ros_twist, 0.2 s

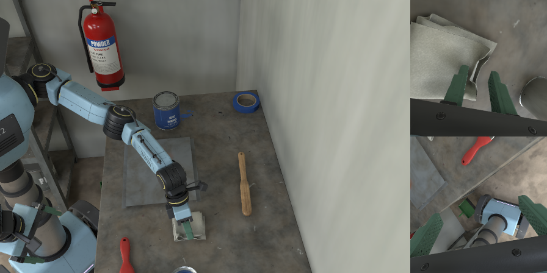R 521 -120 244, 0 46 -89, 34 -84 -43, 110. L 704 205 32, 38 -12 -92, 73 -57 37, 30. Camera 1180 -278 1158, -45 53 -72, 78 63 -1

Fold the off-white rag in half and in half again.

right_twist: {linear: {x: 0.000, y: 0.000, z: 0.000}, angular: {x: 0.00, y: 0.00, z: 0.00}}
right_gripper: {position: 0.110}
left_twist: {linear: {x: 0.027, y: -0.026, z: 0.021}, angular: {x: -0.14, y: -0.16, z: 0.01}}
left_gripper: {position: 0.030}
